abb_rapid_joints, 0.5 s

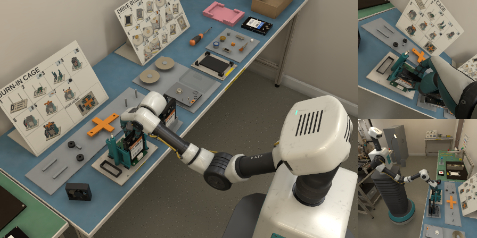R joints 37 1 80 -4 -84 9, 609 -257 1020, -4 0 -100, 98 -17 -4, 14, tips 15 31 124, 24 60 124, 7 60 123, -10 43 56, -22 42 51. Torso joints 454. Base. Camera 47 525 2154, 29 -60 -74, -90 -44 1
MoveAbsJ [37.2,1.5,80.4,-4.4,-83.6,8.5], vmax, fine, tool0;
g_MoveTo 14.1;
Set_thumb [14.5,30.6,123.9];
Set_index [23.6,59.6,124.4];
Set_middle [6.8,59.8,123.3];
Set_ring [-10.0,43.0,55.7];
Set_little [-22.0,41.9,50.9];
Set_torso [453.5];
Set_base [0.0,0.0,0.0];

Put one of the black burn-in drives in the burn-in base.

MoveAbsJ [37.7,1.2,81.2,-4.6,-85.5,8.4], vmax, fine, tool0;
g_MoveTo 0.0;
Set_thumb [17.6,57.8,113.8];
Set_index [21.9,49.2,120.8];
Set_middle [5.9,49.8,119.6];
Set_ring [-10.1,43.2,55.3];
Set_little [-21.7,42.0,51.1];
Set_base [0.0,0.1,0.0];
